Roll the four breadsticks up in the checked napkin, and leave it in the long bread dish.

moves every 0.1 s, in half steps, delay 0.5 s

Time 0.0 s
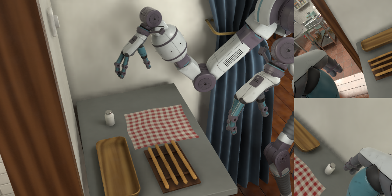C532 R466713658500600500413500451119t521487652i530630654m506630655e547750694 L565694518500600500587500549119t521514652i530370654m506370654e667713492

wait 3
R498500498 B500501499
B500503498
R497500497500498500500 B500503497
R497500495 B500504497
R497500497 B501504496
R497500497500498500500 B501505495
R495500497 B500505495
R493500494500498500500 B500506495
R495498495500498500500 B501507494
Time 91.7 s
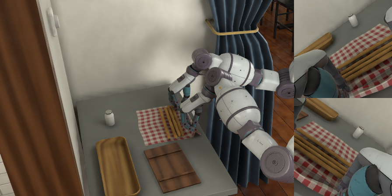C532 R515762650500600500402500480000t520547654i529562655m506560654e645749663 L525757603500600500598500520000t522451654i531436655m505442653e592733505

R497472499 L497498499
R500482500
hold
L500500500
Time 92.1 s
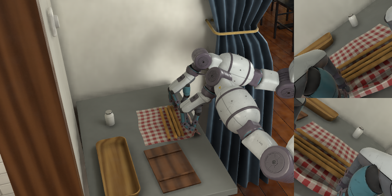C532 R515761650500600500402500480000t521548654i530561654m505560654e645749663 L524757603500600500598500520000t522451654i531436655m505442653e592733505

L500500500
hold
hold
hold
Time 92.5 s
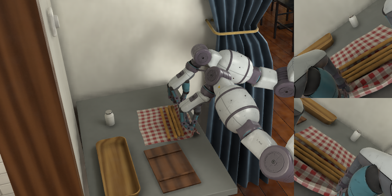C532 R515756650500600500402500480000t521548654i530561654m505560654e642748664 L524756603500600500598500519000t522451654i531436655m505442653e592733505

hold
hold
hold
hold
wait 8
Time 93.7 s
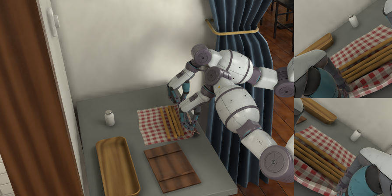C532 R515756650500600500402500480000t521548654i530561654m505560654e643748664 L524756603500600500598500520000t522451654i531436655m505442653e592733505

hold
hold
hold
hold
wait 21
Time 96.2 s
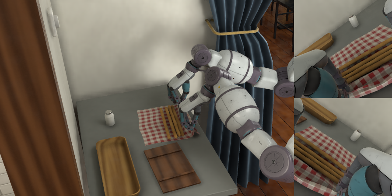C532 R515756650500600500402500480000t521548654i530561654m505560654e643748664 L524756603500600500598500520000t522451654i531436655m505442653e592733505

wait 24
R490494497 L488492496
R481490494 L476482492e483484496
R474488495 L467476491
R473490495 L462476491
R470488494 L460478491
R469486492 L461480493
R467490493 L463488493
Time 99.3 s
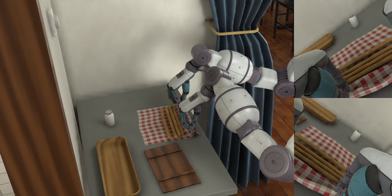C532 R514756650500600500402500480000t521548654i530561654m505560654e642747664 L523756602500600499598500519000t522451654i531436655m505442653e592732505

R466494494 L463492493
R467496493 L461498493e487484499
R470500494 L459508494e489486498
R473506495 L461514493e493492498
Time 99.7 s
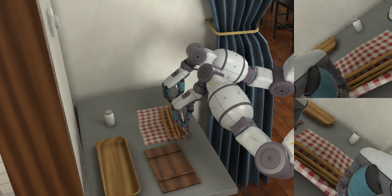C532 R508753648500600500402500480000t521548654i530561654m505560654e636745663 L515750600500600499598500519000t522451654i531436655m505442653e587728505

R473508495 L465514492e496496500
R472506494 L465516492e496496500
R474508493 L467518493e496494501
R474510495 L470520494e498496501
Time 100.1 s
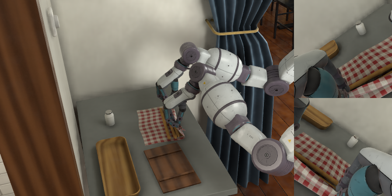C532 R501752647500600500402500480000t521548654i530561654m505560654e629742661 L507749599501600499598499519000t522451654i531436655m505442653e584725505

R475506497 L474516495
R487506499 L487512494
R496502500
hold
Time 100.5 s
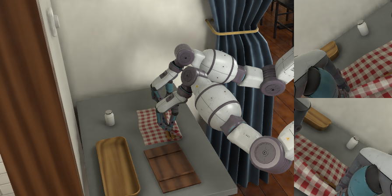C532 R495753646500600500402500480000t521548654i530561654m505560654e624741659 L498752597501600499598499520000t522451654i531436655m505442653e583723506

L500500500501500502500
hold
hold
hold
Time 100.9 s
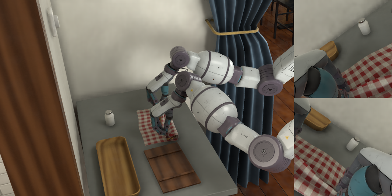C532 R490755645500600500402500480000t521548654i530561654m505560654e621739658 L493756596501600499598499519000t522451654i531436655m505442653e582722506

hold
hold
hold
hold
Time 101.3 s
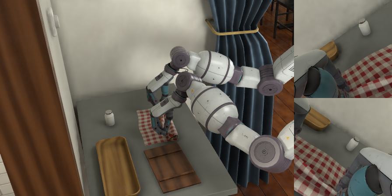C532 R490755645500600500402500480000t521548654i530561654m505560654e621739658 L493756596500600500598500519000t522451654i531436655m505442653e582723506

hold
hold
hold
hold
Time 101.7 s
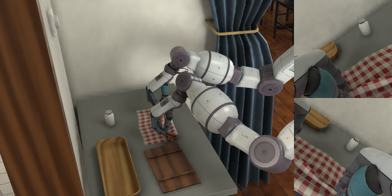C532 R490755645500600500402500480000t521548654i530561654m505560654e621739658 L493756596500600500598500519000t522451654i531436655m505442653e582723506

hold
hold
hold
hold
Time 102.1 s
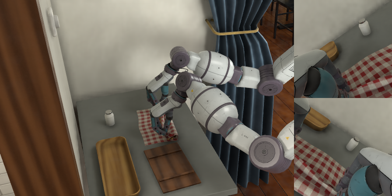C532 R490755645500600500402500480000t521548654i530561654m505560654e621739658 L493756596500600500598500519000t522451654i531436655m505442653e582723506

hold
hold
hold
hold
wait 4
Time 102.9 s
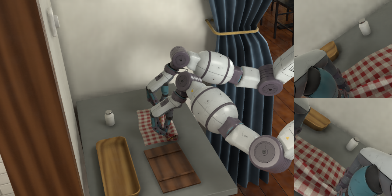C532 R490755645500600500402500480000t521548654i530561654m505560654e621739658 L493756596500600500598500519000t522451654i531436655m505442653e582723506

hold
hold
hold
hold
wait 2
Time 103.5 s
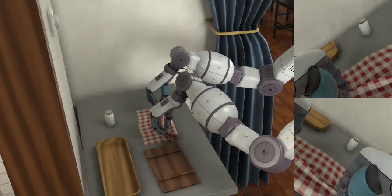C532 R490755645500600500402500480000t521548654i530561654m505560654e621739658 L493756596500600500598500519000t522451654i531436655m505442653e582723506

hold
hold
hold
hold
hold
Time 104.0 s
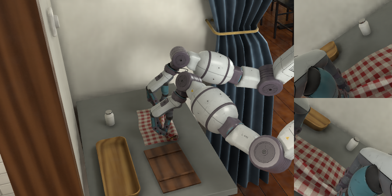C532 R490755645500600500402500480000t521548654i530561654m505560654e621739658 L493756596500600500598500519000t522451654i531436655m505442653e582723506

hold
hold
hold
hold
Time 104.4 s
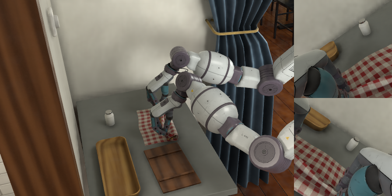C532 R490755645500600500402500480000t521548654i530561654m505560654e621739658 L493756596500600500598500519000t522451654i531436655m505442653e582723506

hold
hold
hold
hold
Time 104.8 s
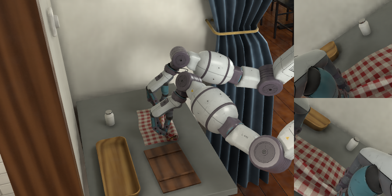C532 R490755645500600500402500480000t521548654i530561654m505560654e621739658 L493756596500600500598500519000t522451654i531436655m505442653e582723506

hold
hold
hold
hold
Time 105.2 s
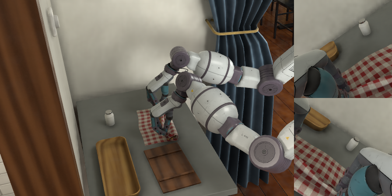C532 R490755645500600500402500480000t521548654i530561654m505560654e621739658 L493756596500600500598500519000t522451654i531436655m505442653e582723506

hold
hold
hold
hold
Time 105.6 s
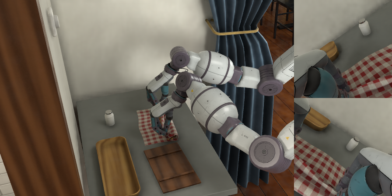C532 R490755645500600500402500480000t521548654i530561654m505560654e621739658 L493756596500600500598500519000t522451654i531436655m505442653e582723506

hold
hold
hold
hold
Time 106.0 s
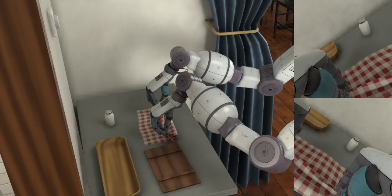C532 R490755645500600500402500480000t521548654i530561654m505560654e621739658 L493756596500600500598500519000t522451654i531436655m505442653e582723506

hold
hold
hold
hold
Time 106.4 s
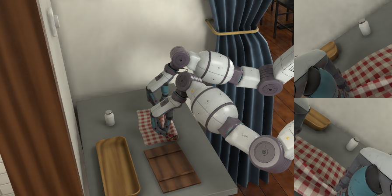C532 R490755645500600500402500480000t521548654i530561654m505560654e621739658 L493756596500600500598500519000t522451654i531436655m505442653e582723506

hold
hold
hold
hold
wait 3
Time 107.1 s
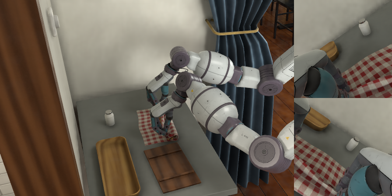C532 R490755645500600500402500480000t521548654i530561654m505560654e621739658 L493756596500600500598500519000t522451654i531436655m505442653e582723506

hold
hold
hold
hold
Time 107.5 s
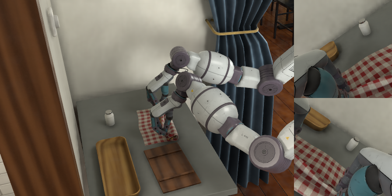C532 R490755645500600500402500480000t521548654i530561654m505560654e621739658 L493756596500600500598500519000t522451654i531436655m505442653e582723506

hold
hold
hold
hold
hold
